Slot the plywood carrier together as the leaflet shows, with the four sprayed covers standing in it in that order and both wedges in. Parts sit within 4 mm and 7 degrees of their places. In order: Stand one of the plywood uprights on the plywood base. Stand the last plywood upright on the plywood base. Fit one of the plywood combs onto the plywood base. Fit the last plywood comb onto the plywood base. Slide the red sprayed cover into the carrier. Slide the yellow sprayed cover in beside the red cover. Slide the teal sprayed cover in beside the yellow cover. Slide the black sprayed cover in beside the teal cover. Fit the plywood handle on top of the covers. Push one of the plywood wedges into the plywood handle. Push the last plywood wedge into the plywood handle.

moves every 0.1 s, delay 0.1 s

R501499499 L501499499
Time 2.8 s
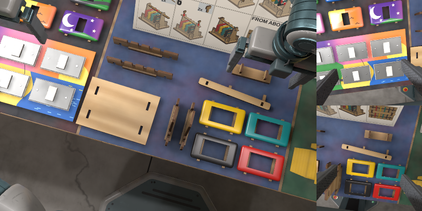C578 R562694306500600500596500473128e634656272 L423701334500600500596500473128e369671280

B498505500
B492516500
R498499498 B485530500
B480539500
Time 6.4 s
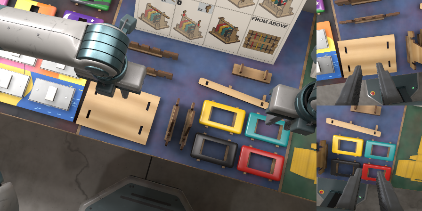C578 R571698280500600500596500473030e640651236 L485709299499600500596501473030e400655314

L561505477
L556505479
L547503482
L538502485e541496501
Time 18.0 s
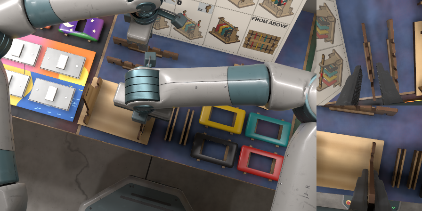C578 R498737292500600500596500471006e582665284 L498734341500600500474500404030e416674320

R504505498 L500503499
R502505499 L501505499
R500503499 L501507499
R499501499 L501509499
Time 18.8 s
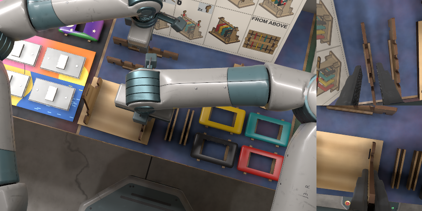C578 R499738291500600500596500471006e582666284 L498739341500600500474500404030e416677320

R496502500 L500511500
R497502500 L500509500
R498501499 L500507499
R500502499 L500505498
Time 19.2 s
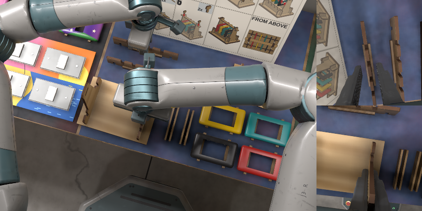C578 R497739292500600500596500471006e581666285 L498744342500600500474500404030e415680320

R501503498 L500503499
R502504499 L500502499
hold
R501501499
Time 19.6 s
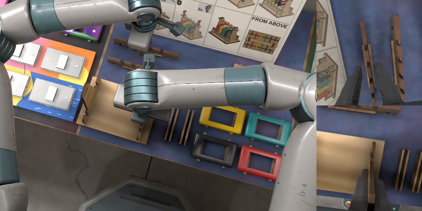C578 R497741292500600500596500471006e582667285 L498746342500600500474500404030e415681320

hold
hold
R501500498500500499524 L501499499500500500470
hold
hold
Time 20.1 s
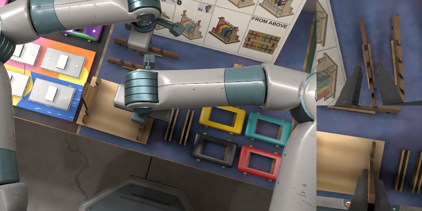C578 R497741292500600500596500471007e582667285 L497746341500600500474500404023e415681320

R500499499
R500494499
R500484499
R500469499
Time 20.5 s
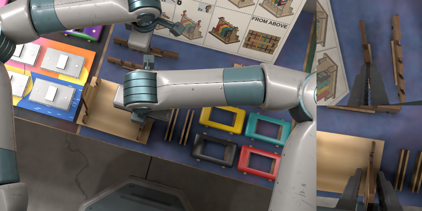C578 R498741292500600500596500471030e581667285 L498746341500600500474500404005e415681320

R501452499
R502441499 L501495498
R503435499500501500500 L501488499
R509444496500505500500e509465489 L500477497
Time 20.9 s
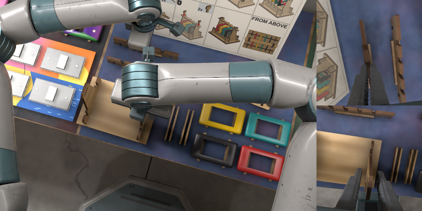C578 R498726292500600500596500471030e582658283 L498746341500600500474500404005e415681320

R520461491500511500500 L499465495
R534484486500519500540 L496456487500501501500
R548504480500527500540 L493451477e491472497
R557517477500532500531 L488450467
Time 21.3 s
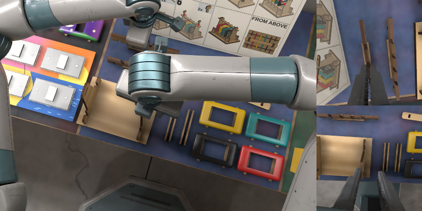C578 R503711289500600500592500460050e587648279 L497735340501600500473500404005e415675320

R562523475500534500500 L484450459500501500500
R562525475499535500500e561512467 L482451455
R562525475499535500500e560512462 L482452453499501500500
R561525475499535500500 L482458451
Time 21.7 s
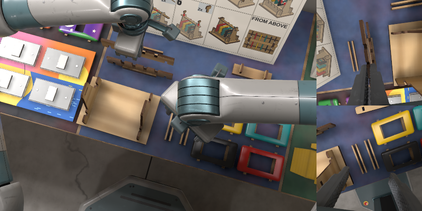C578 R527720280500600500564501423081e613651265 L491716325501600501472501404005e407662317

R561525475500534500500 L480466447499501501500
R561525475500534500500 L479476443e484480491
R561525475500534499500 L477485439
R560524476499534499500 L477494439
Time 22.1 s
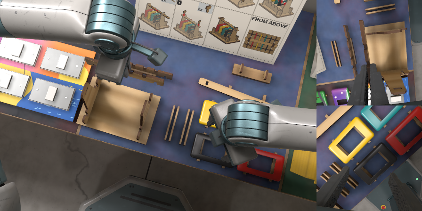C578 R546728273499600501531501405081e629656253 L485705309501600501471501404005e403657315

R557522477499532499500e541519443 L478503442
R550519480500528499500e536517445 L482515454
R541516483500523499500e527513453 L488528469
R530511487500517499500 L493541484
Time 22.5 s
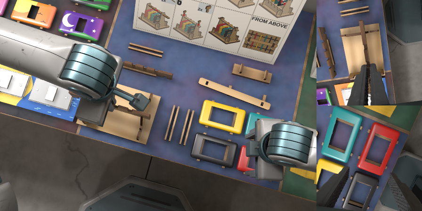C578 R569737264500600500488500401081e647664227 L477706288500600502471502404005e397654312

R521507491500512499500 L497549495
R512504495500507499500 L499549501
L501543502
L501532502
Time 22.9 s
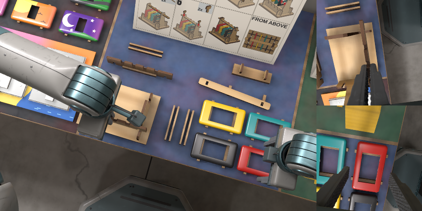C578 R576740261500600500474500403081e650666221 L476721286500600500471500404005e397663314

R499499499500500500500 L500522501
L500512501
hold
hold
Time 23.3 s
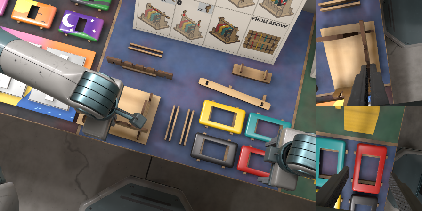C578 R576740261500600500473500404081e650666220 L477731287500600500471500404005e397670315

L499500499
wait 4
R499499500 L499499499
L498499500
hold
hold
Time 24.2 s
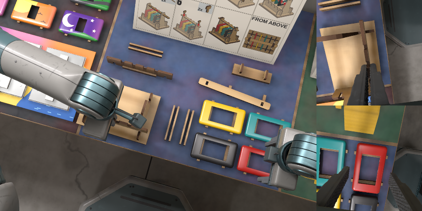C578 R576740261500600500473500404081e650666221 L476731287500600500471500404005e397671315

hold
hold
L500502499
L500506499
L500512499
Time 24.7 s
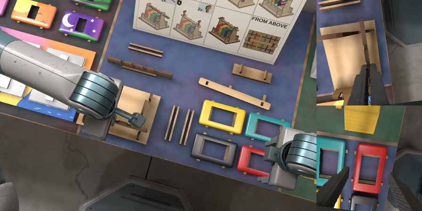C578 R576740261500600500473500404081e650666221 L476732287500600500471500404005e396671315

L499517499
L499520499
L499520499
L499517499
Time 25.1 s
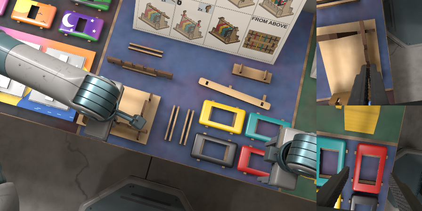C578 R576740261500600500473500404081e650666221 L476738287500600500471500404005e397675315

L500513500
L500507500
hold
L499500499
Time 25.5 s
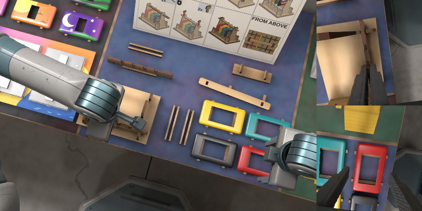C578 R576740261500600500473500404081e650666221 L476742287500600500471500404005e396679315

hold
hold
L499500499500500500519
hold
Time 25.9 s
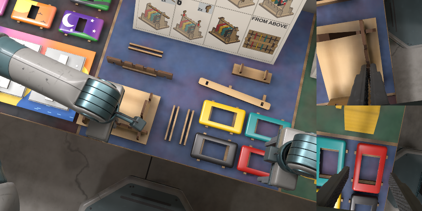C578 R576740261500600500473500404081e650666221 L476742287500600500471500404006e396679315

hold
hold
L500496499
L500490499
L501480502e500484500
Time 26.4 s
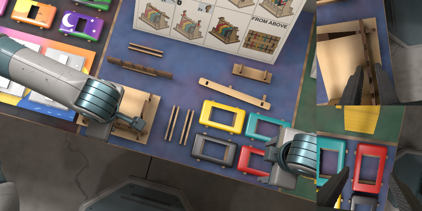C578 R576740261500600500473500404081e650666221 L476742287500600500471500404024e396679315

L503471506
L508472517500500500506
L515482533
L520493548
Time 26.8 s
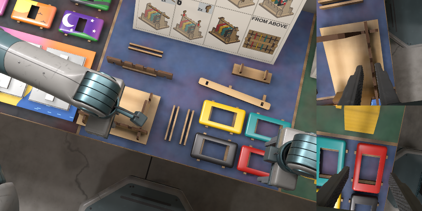C578 R576740261500600500473500404081e650666221 L477734290500600500471500404031e397672315

L524500557500499500500
L524503558
L523505555501499500500
L520504548501499500500e518502506
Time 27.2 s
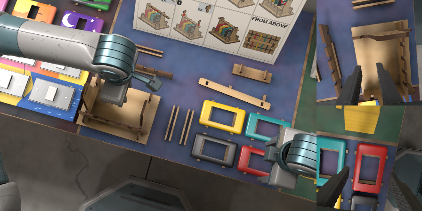C578 R576740261500600500473500404081e650666221 L487733311500600499472499404030e403674317

L516504540
L512502531
L508501521
L505500512
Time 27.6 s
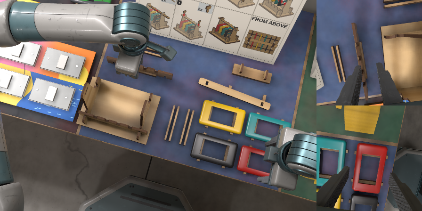C578 R576740261500600500473500404081e650666221 L492735324500600499473499404030e408674319

hold
L500500501501499500500
hold
hold
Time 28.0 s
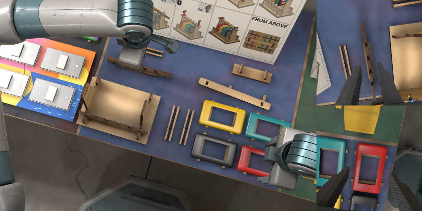C578 R576740261500600500473500404081e650666221 L494735327500600500473500404030e409674319

hold
L500504499
L500511499
L499520499
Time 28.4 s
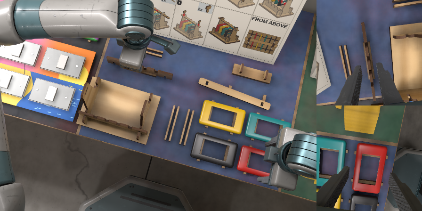C578 R576740261500600500473500404081e650666221 L494736327500600500473500404030e409674319

L499526499
L499524499
L499518499
L499509499
